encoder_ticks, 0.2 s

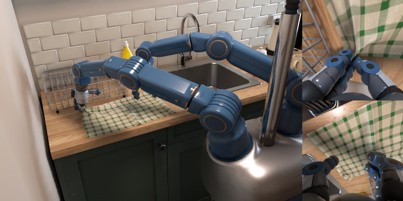R joints -51 73 -11 47 -9 70 -19, 477 265 1011, 13 0 -99, 36 93 4, 57, tips 0 -41 117, 15 39 118, -15 39 118. L joints 33 57 6 40 -26 57 -26, 604 560 953, 25 17 -95, -97 5 -24, 0, tips 0 7 117, 17 -9 120, -18 -5 118. Torso joints 192. Camera -603 672 1604, 81 -33 -48, -39 -92 -5
1463,2880,1919,2581,1945,2849,1832,57,0,-41,117,15,39,118,-15,39,118,2428,2693,2121,2504,1748,2694,1747,0,0,7,117,17,-9,120,-18,-5,118,192

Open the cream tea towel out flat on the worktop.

1457,2866,1904,2622,1963,2825,1920,61,0,-42,116,15,41,118,-15,41,118,2428,2694,2121,2504,1748,2694,1747,0,0,-10,104,15,7,111,-16,6,111,192
